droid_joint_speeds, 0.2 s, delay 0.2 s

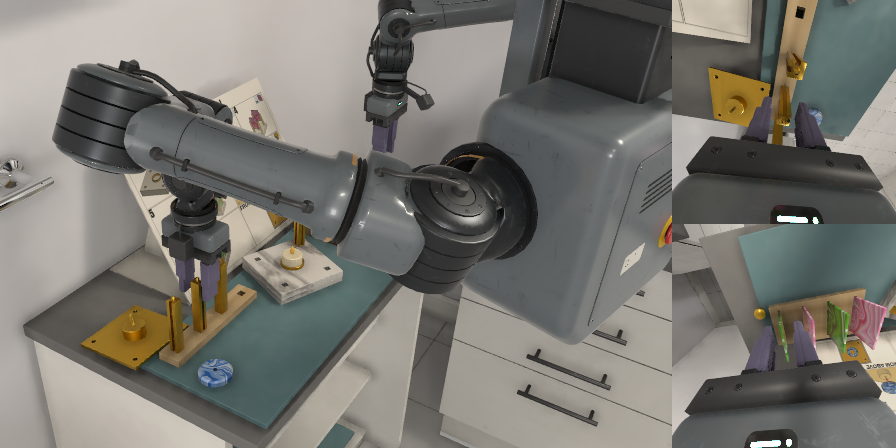R joints 108 38 -118 85 -75 15 120, 555 -290 160, 0 0 -100, -27 96 0, 28. L joints 111 40 -126 107 -64 9 -99, 470 241 114, 0 0 -100, -96 -29 0, 34. Torso joints 605. Camera -307 769 824, 58 -62 -53, -71 -70 6

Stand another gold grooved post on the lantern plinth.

[0.00, 0.00, 0.00, 0.00, 0.00, 0.00, 0.00, 0.70, 0.00, 0.00, 0.00, 0.00, 0.00, 0.00, 0.00, 1.00, 0.000]
